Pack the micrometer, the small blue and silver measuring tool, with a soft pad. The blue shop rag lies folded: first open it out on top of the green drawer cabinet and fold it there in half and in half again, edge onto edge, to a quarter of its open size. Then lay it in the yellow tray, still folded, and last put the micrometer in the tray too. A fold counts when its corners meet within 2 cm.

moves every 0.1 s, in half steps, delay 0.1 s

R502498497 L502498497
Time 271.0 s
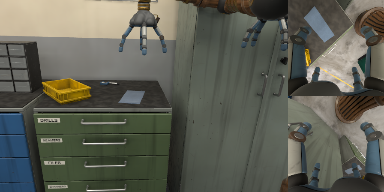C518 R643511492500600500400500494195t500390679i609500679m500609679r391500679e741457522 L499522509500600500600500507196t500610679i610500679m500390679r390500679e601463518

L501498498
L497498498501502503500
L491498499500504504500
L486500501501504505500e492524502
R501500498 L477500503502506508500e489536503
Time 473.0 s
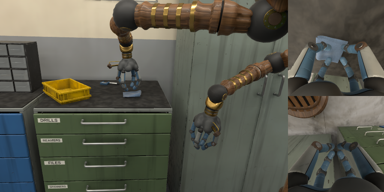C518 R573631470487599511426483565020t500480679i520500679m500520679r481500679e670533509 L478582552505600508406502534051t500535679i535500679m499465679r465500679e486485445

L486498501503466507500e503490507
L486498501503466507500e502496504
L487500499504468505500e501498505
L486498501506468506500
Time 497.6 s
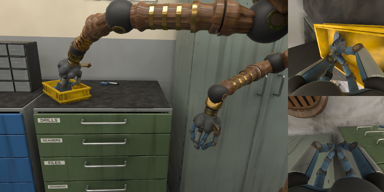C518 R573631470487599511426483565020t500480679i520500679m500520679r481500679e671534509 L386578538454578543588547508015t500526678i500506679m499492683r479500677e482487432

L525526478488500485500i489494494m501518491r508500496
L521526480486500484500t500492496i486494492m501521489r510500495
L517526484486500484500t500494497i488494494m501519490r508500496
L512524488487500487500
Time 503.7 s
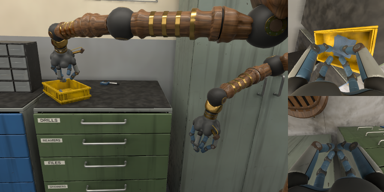C518 R573637469487599511426483565020t500480679i520500679m500520679r481500679e671540509 L390564533488586550598517494037t500528679i528500679m500472679r472500679e483494435

R503534499e497538498 Le506526518
R504536498e497540498 Le505526519
R501538498e497540498 Le506526520
R501540498e495540497 Le506528520
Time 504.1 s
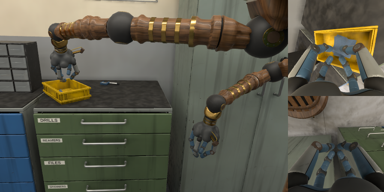C518 R573645469487599511426483565020t500480679i520500679m500520679r481500679e671548509 L390564533488586550598517494037t500528679i528500679m500472679r472500679e483498434

R501540498e497540498 Le506530520
R503538499e497540498 Le505530522
R503536499e497538498 Le507528523
R501532498e497536498 Le507528523
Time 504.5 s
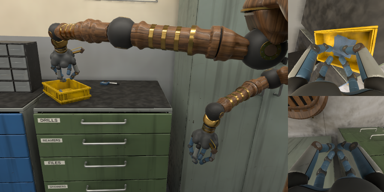C518 R573655470487599511426483565020t500480679i520500679m500520679r481500679e671557509 L390564533488586550598517494037t500528679i528500679m500472679r472500679e483502435

R502530497e496534500 Le509528524
R501526498e496530500 Le508526526
R503520499e496524500 Le507522523
R503514499e497518498 L507498497
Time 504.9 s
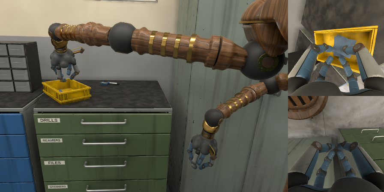C518 R573661470487599511426483565020t500480679i520500679m500520679r481500679e670563509 L390564533488586550598517494037t500528679i528500679m500472679r472500679e484506436

R501512498e497514498 L507500497
R501506498
hold
hold
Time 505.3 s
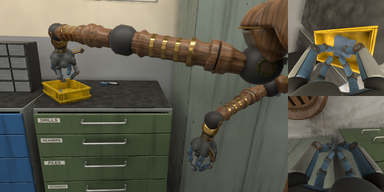C518 R573663470487599511426483565020t500480679i520500679m500520679r481500679e670565509 L390564533488586550598517494037t500528679i528500679m500472679r472500679e484507436

hold
L505496496505466480500t500504500i504500500m500496500r496500500
L505496496511432460500t500506500i507500500m500493500r493500500e507500523
L505498499511420455500i506500500
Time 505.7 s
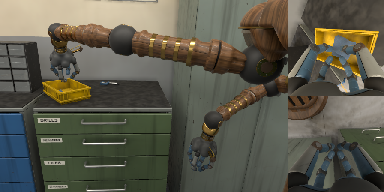C518 R573663470487599511426483565020t500480679i520500679m500520679r481500679e670565509 L390564533489586550598501520043t500532679i531500679m500469679r469500679e484506437

L507496497511420455500t500503500
L507498497512420453500
L503498495512420453500
L500500500509430466500
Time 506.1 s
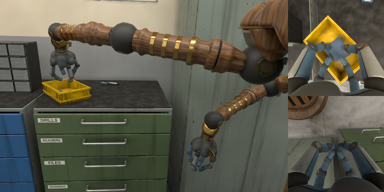C518 R573663470487599511426483565020t500480679i520500679m500520679r481500679e670565509 L390564533488586550562467571050t500535679i535500679m500465679r465500679e484505437

L491506506504450490500e503490499
L485510512499464509500e504482498
L484510511498468515500e505482510
L483512513497468517500
